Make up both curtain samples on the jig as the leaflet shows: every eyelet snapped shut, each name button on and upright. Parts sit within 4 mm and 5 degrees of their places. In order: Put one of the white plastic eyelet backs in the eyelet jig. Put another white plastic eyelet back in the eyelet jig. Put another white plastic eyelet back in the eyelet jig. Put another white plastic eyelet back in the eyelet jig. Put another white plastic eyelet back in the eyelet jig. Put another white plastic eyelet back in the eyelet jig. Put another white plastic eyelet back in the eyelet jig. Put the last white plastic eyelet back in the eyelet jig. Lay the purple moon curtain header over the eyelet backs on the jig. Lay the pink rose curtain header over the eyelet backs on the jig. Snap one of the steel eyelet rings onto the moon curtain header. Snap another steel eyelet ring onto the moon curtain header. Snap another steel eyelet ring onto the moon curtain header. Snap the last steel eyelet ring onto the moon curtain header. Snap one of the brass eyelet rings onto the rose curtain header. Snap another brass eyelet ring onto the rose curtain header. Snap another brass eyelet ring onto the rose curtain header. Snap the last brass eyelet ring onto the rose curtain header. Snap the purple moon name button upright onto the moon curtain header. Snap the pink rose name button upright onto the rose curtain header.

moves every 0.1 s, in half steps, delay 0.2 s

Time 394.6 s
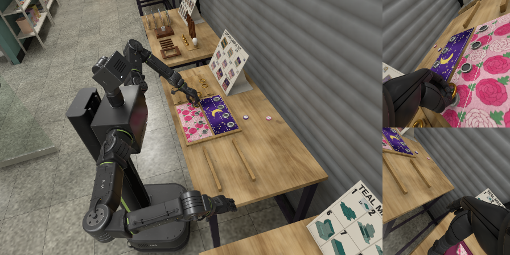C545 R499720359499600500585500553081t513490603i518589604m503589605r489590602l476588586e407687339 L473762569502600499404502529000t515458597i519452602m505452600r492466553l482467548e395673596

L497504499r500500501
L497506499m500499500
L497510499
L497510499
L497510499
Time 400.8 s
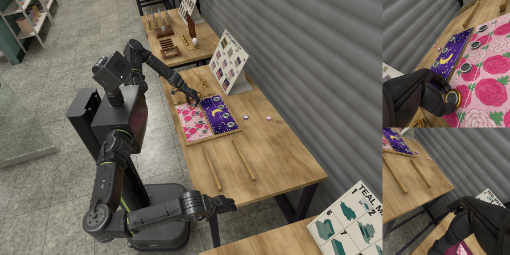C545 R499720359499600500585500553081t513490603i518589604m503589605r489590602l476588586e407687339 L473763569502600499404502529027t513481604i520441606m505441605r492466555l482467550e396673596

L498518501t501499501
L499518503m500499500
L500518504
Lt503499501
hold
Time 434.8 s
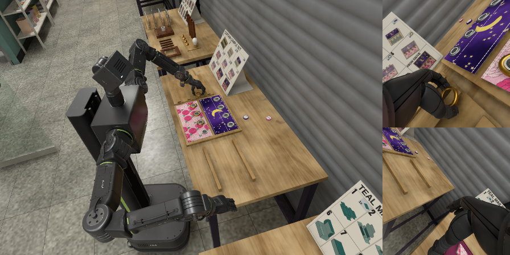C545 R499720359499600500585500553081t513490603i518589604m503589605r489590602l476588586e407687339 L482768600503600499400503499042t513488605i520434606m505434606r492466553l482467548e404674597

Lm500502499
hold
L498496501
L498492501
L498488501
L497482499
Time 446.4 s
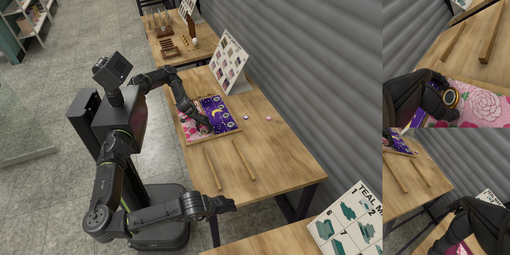C545 R499720359500600500585500553081t513490603i518589604m503589605r489590602l476588586e407687339 L488765507501600499404502529049t512493604i520432605m505432605r492467555l482467550e440714586

Li500499500m500499500
Lt501497500i500501500m500501500
Lt501493500i500503500m500505499r500499499l500500499
Lt501488499i499506499m500507498r500500497l500500498
Lt501487499i499506499l501500498
Lt501487499i499507499m500507499r500500498l501500498
Lt501488499r500500498l501500498
Li500507499m500507499r500500498l500500498
Lr500500498l500500498
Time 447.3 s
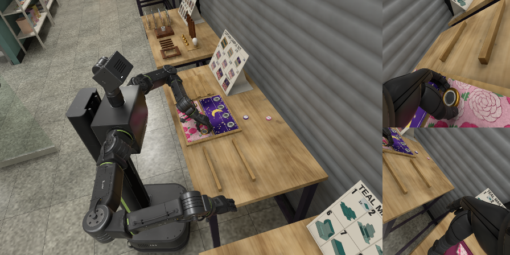C545 R499720359499600500585500553081t513490603i518589604m503589605r489590602l476588586e407687339 L488765507501600499404502529040t512488604i520436605m505435605r492467552l483467547e441714586

Lr500500498l500500498
hold
Lr500499498l500499498
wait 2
L499502503
L499498503r499499499l500499499
L499496503
L497494504
Lt501492499i499504500m500504499r500499499
Lt501493499i499503500r500499500
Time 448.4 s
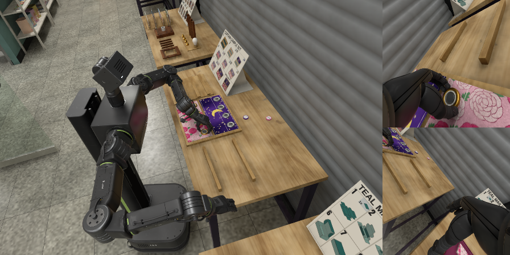C545 R499720359499600500585500553081t513490603i518589604m503589605r489590602l476588586e407687339 L489764507502600499404502529040t512488604i520437605m506436605r492465547l482465543e440714586

L498500501t501493499i499504500m500505499l500500501
Lr500500501
Lt500496500
Lt500498500i500501500m500503500r500500501l500500501
L498494501t500499500m500502500r500500501
L499478503t500502500i500497500m500499500r500500501l500500501
L516468510500506500500t500505501i501493500m500496500r500501505l501502504
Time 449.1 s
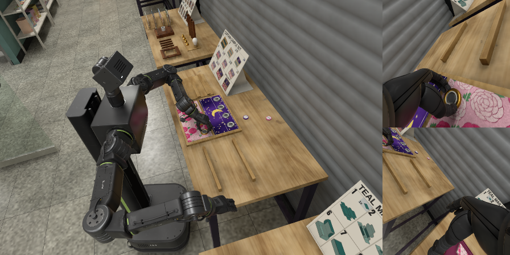C545 R499720359499600500585500553081t513490603i518589604m503589605r489590602l476588586e407687339 L489764507502600499404502529032t513483604i519440605m506438605r492464548l482465544e440714586

L544470521500518500500t500506501i501492500m500494500r500501504l500501503
L572482534500528500500
L597490543500536500500t500502500i500498500r500500502l500500501e504464509
L610496551497540499500r500501503l501501503
L618498553497542499500
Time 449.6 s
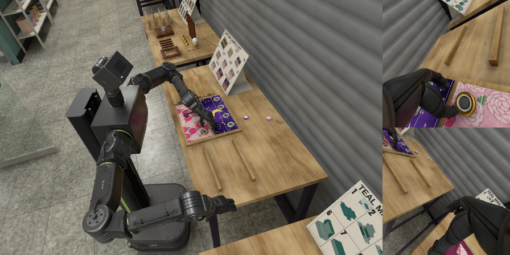C545 R499720359500600500585500553081t513490603i518589604m503589605r489590602l476588586e407687339 L496759510501600500408501538044t513489605i520432605m506432605r492466553l481466547e440710587

L620498554496544497500
L622498553498544496500
L624498553498544496500
L623498551501542497500
L623498551499542498500
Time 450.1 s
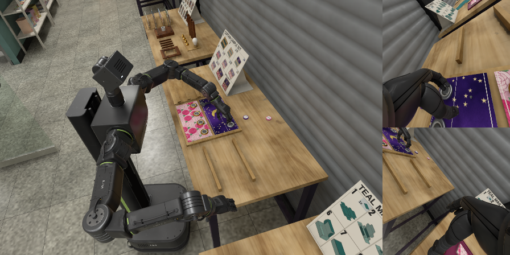C545 R499720359499600500585500553081t513490603i518589604m503589605r489590602l476588586e407687339 L520759520500600498423501564044t513489605i520432605m506432605r492466556l482468550e445706586

L621498552499544498500
L611500548498542496500
L595504540498536496500
L567514527501526497500
L537526515502516499500
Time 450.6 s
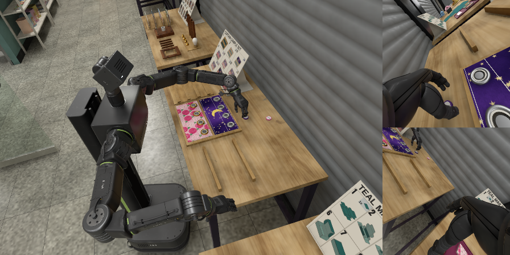C545 R499720359499600500585500553081t513490603i518589604m503589605r489590602l476588586e407687339 L547759532500600497448503585044t513489605i520432605m506432605r492466556l482468550e464709568

L512532505502508499500
L501528502
hold
L498508501
hold
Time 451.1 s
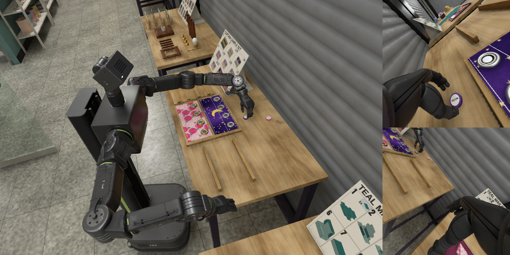C545 R499720359499600500585500553081t513490603i518589604m503589605r489590602l476588586e407687339 L552764533500600497454503589044t513489605i520432605m506432605r492466556l482468550e470711560

hold
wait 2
L496506500
L496512500
L496518500
L496520500
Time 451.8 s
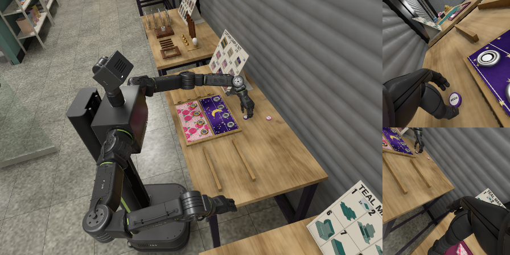C545 R499720359499600500585500553081t513490603i518589604m503589605r489590602l476588586e407687339 L552765533501600498454502589044t513489605i520432605m506432605r492466556l482468550e470711559

L497518499
L498516501
L498510501
L498508501
hold
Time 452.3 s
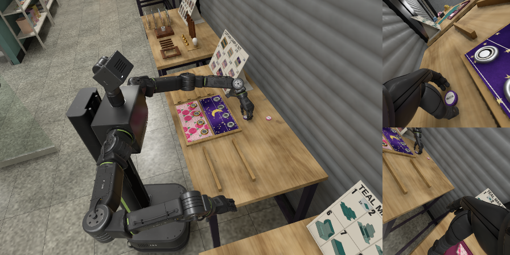C545 R499720359499600500585500553081t513490603i518589604m503589605r489590602l476588586e407687339 L552769533501600498454502589044t513489605i520432605m506432605r492466556l482468550e470713558

hold
hold
Lt500497500i500503500m500503500
Lt500495500i500505500m500505500
L496502502i500505500m500505500
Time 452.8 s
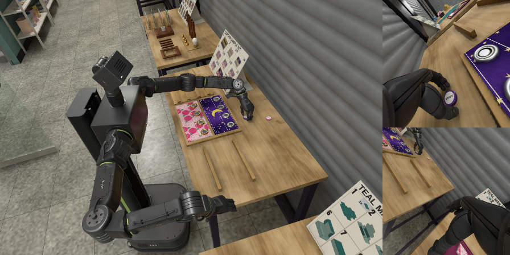C545 R499720358500600501585500553081t513490603i518589604m503589605r489590602l476588586e407687339 L552770533500600498454502589045t513490605i520432605m506432605r492466556l482468550e470713557

Lt500495500i500505500m500505500
Lt500495500i500505500m500505500
Lt500495500
Lt500495500
Lt500494500
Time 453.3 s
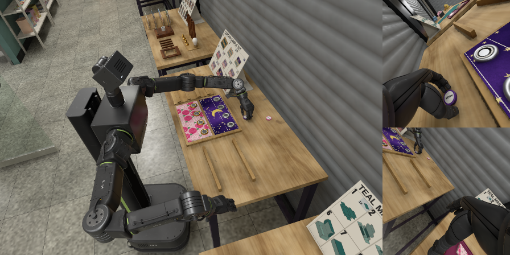C545 R499720359499600500585500553081t513490603i518589604m503589605r489590602l476588586e407687339 L552770533500600498454502589036t513488605i520440605m505439605r492466556l482468550e470713558

Lt500493500
hold
Lt500496499m500501500
Lt500493499i500502500m500503500r500500498l500499499
Ll500500498
Lm500501499r500500497l500500498
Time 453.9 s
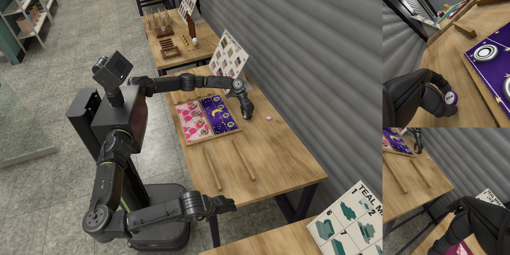C545 R499720359499600500585500553081t513490603i518589604m503589605r489590602l476588586e407687339 L552770533500600498454502589030t513485605i520442605m505442605r492466555l482467550e470713558

Lt500494499i500502500m500502499l500500498
hold
Lr500499499l500499499
Li499502499r500499499l500499499
Lr500499499
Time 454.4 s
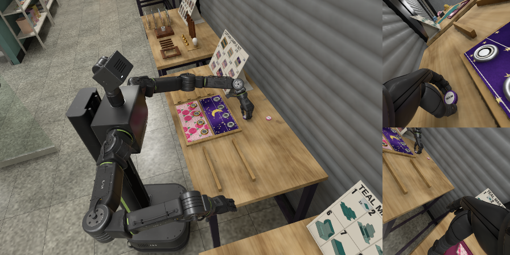C545 R499720359499600500585500553081t513490603i518589604m503589605r489590602l476588586e407687339 L552770533500600498454502589028t512484604i520444605m505443605r492466552l482467547e470713558

L498500501m500503500
L498498501
L498494501
L497490499
L497488499
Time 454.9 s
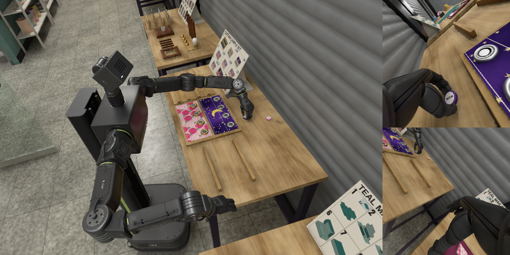C545 R499720359499600500585500553081t513490603i518589604m503589605r489590602l476588586e407687339 L552770533500600498454502589027t512484604i520444605m506444606r492465551l482466546e470713558

L496488502
L496490502
hold
hold
hold
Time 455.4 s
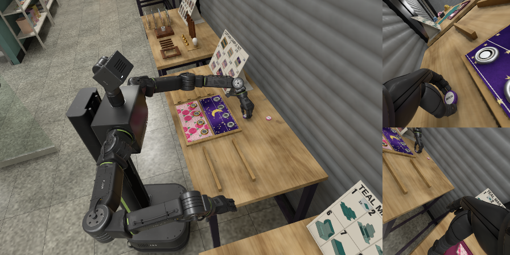C545 R499720359499600500585500553081t513490603i518589604m503589605r489590602l476588586e407687339 L552768533501600498454502589027t512483604i520444605m506444606r492465551l482466546e470712559

L498484501
L496470500500498500500
L487460497500490500500e485480534
L477460494500480500500
L467472487502470499500
L461484484502462499500
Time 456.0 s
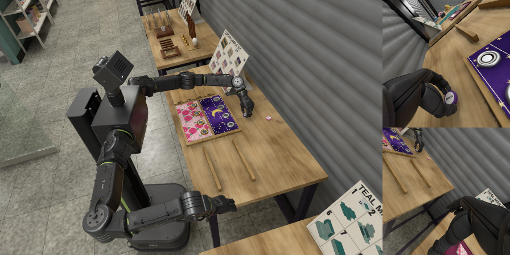C545 R499720359499600500585500553081t513490603i518589604m503589605r489590602l476588586e407687339 L551764533501600498453502588027t512483604i520444605m506444606r492465551l482466546e469711561

L455496482502456499500
L453500481500454500500
L452500479500452500500
L452498479500452500500
L452498479500452500500
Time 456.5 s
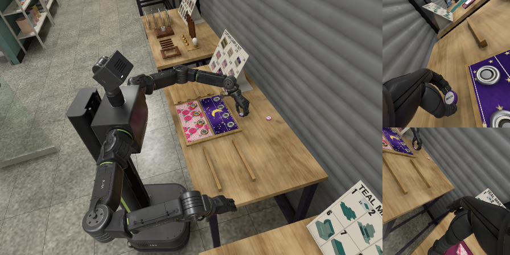C545 R499720359499600501585500553081t513490603i518589604m503589605r489590602l476588586e407687339 L544761530501600501432501573027t512483604i520444605m506444606r492465551l482466546e460708574

L450498480499454498500
L450498480499454498500
L450498480500454500500
L452496479500452500500e492500506
L454498480502452499500
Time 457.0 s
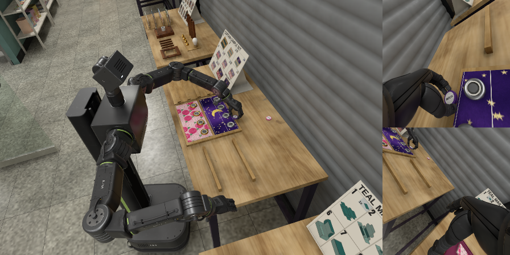C545 R499720359499600500585500553081t513490603i518589604m503589605r489590602l476588586e407687339 L535761526502600502412501547027t512483604i520444605m506444606r492465551l482466546e453706580

L454498480502452499500
L454498480502452499500
L454498480502452499500
L454498480502452499500
L454498478502452499500e522506480
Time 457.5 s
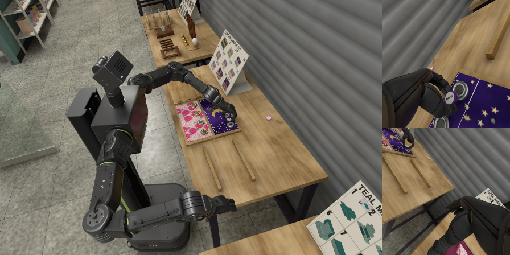C545 R499720359499600500585500553081t513490603i518589604m503589605r489590602l476588586e407687339 L525761522501600503401501515027t512483604i520444605m506444606r492465551l482466546e452708581

L455498476500452500500e536478478
L455496476500454500500e559422471
Re502500499 L455498477503454501500e574374457
L459496489504458500500e572358447
Re500492500 L463496498505462502500e562372440
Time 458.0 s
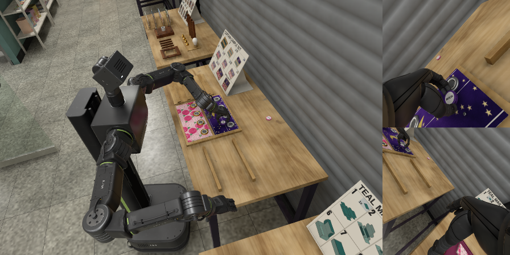C545 R499720359499600500585500553081t513490603i518589604m503589605r489590602l476588586e407687339 L516761517501600504402502482027t512483604i520444605m506444606r492465551l482466546e457706577

L472504503504470503500e544412449
L482512504503480501500
L490514503501488502500e520476472
Re503504501 L496514502
Le508488485
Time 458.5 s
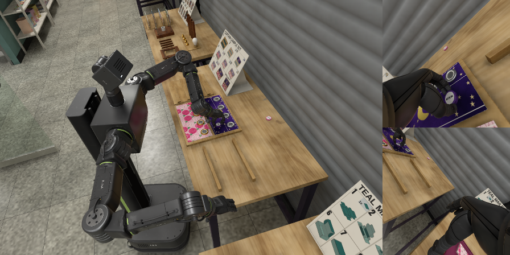C545 R499720358500600500585500553081t513490603i518589604m503589605r489590602l476588586e407686339 L509761515500600506409503458027t512483604i520444605m506444606r492465551l482466546e468684567

Re503508501
hold
hold
hold
hold
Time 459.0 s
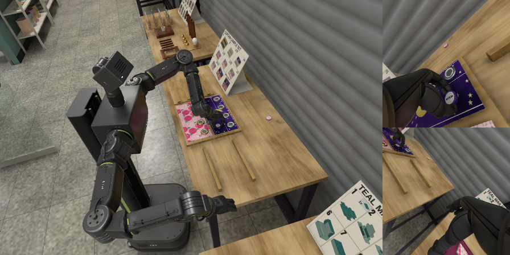C545 R499720358499600501585500553081t513490603i518589604m503589605r489590602l476588586e407687339 L509763515500600506410502457027t512483604i520444605m506444606r492465551l482466546e469682566

hold
L497500504
L498500505
L498502505e504490494
L498502505
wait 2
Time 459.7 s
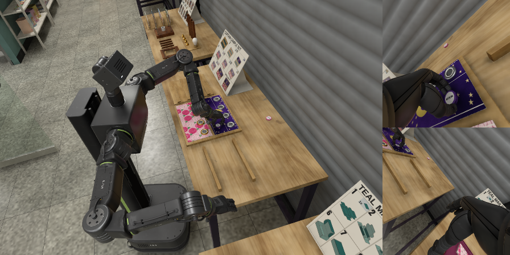C545 R499720359499600500585500553081t513490603i518589604m503589605r489590602l476588586e407687339 L509763515499600506410502457027t512483604i520444605m506444606r492465551l482466546e469682566

hold
L499502503
hold
L500504500
L500504500
L498506501
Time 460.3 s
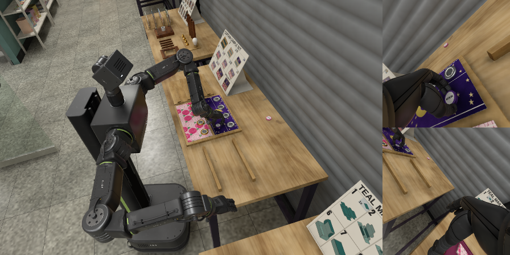C545 R499720359499600500585500553081t513490603i518589604m503589605r489590602l476588586e407686339 L509764516499600506410502457027t512483604i520444605m506444606r492465551l482466546e470681565

hold
hold
L499500503
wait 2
Lt500497500i500501500m500501499
Lt500499500i500499500m500500501
Lt500501500m500499500
Lt500502500i500498500m500498500
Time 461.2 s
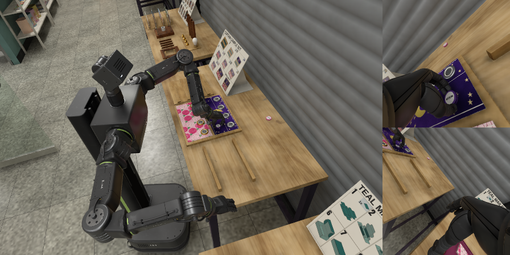C545 R499720358499600501585500553081t513490603i518589604m503589605r489590602l476588586e407686339 L509765516499600506410502457028t512483604i520443605m506443606r492465551l482466546e470681565

Lt500503500i500498500m500497500
L498500501t500503500i500497500m500497500
Lt500507500i500493500m500491500r500500501l500500501
Lt500507500i500493500r500500502l500501502
Lt501507500m500495499l500501502
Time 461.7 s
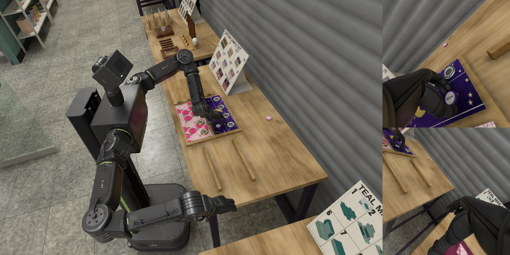C545 R499720359499600500585500553081t513490603i518589604m503589605r489590602l476588586e407686339 L509765516499600506410502457034t512486604i520440605m506440606r492465551l482466546e470681565

Lr500500502l500501502
hold
Lr500500501
L498494501t500501500r500501501e502492495
L498490501t500499500r500501501
L496484502496500497500t500498500l501500501
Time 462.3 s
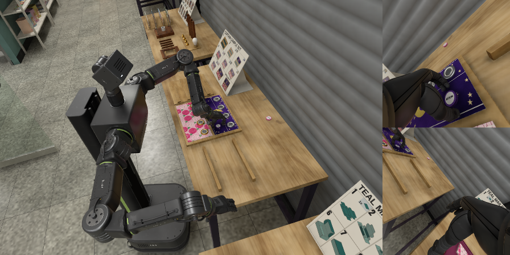C545 R499720359499600500585500553081t513490603i518589604m503589605r489590602l476588586e407686339 L509765516499600506410502457047t513493604i520434605m506433605r492465554l482467549e470681565

L495484503491500495500t500495500
L495486503490500494500
L497490504
hold
L499498503497500499500
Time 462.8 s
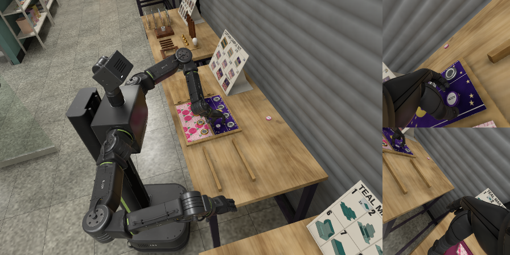C545 R499720358499600501585500553081t513490603i518589604m503589605r489590602l476588586e407686339 L509762515501600502410502457044t513489604i520434605m506433605r492466555l483467550e468680566

hold
hold
hold
hold
hold
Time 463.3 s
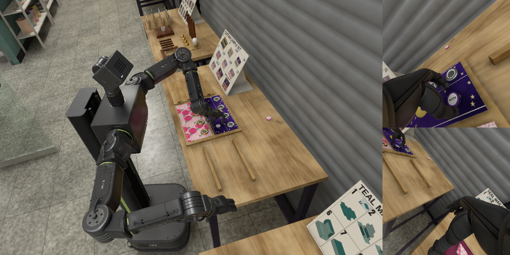C545 R499720359499600500585500553081t513490603i518589604m503589605r489590602l476588586e407686339 L509762516502600501410502457043t513489604i520434605m506433605r492466555l483467550e468680568

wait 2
Lt500495500i500505500m500505500
L496498502
Lm500505500
Lt500496500i500504500m500505500
Lt500496500i500504500m500505500
Li500504500m500505500
Lt500496500i500504500m500505500
